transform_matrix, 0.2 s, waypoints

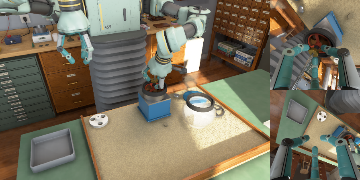R 498 -223 1137, 0 0 -100, -5 100 0, 36, tips 0 -26 147, 22 13 147, -22 13 147. L 461 64 967, -47 4 -88, 88 -7 -47, 38, tips 0 27 146, 24 -13 147, -23 -13 146. Base. Camera 1120 -246 1393, -80 26 -55, 33 94 -3
right matrix: -0.999 -0.054 -0.002 0.498 -0.054 0.999 0.000 -0.223 0.002 0.000 -1.000 1.137; gripper: 0.036; thumb: 0.000 -0.026 0.147; index: 0.022 0.013 0.147; middle: -0.022 0.013 0.147
left matrix: 0.081 0.878 -0.471 0.461 0.997 -0.073 0.036 0.064 -0.003 -0.473 -0.881 0.967; gripper: 0.038; thumb: 0.000 0.027 0.146; index: 0.024 -0.013 0.147; middle: -0.023 -0.013 0.146
base: 0.000 0.000 0.000

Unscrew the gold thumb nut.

right matrix: -0.999 -0.053 0.002 0.498 -0.053 0.999 0.001 -0.223 -0.002 0.001 -1.000 1.137; index: 0.023 0.013 0.147; middle: -0.023 0.013 0.147
left matrix: 0.936 0.310 -0.164 0.458 0.351 -0.827 0.439 0.058 0.001 -0.469 -0.883 0.968
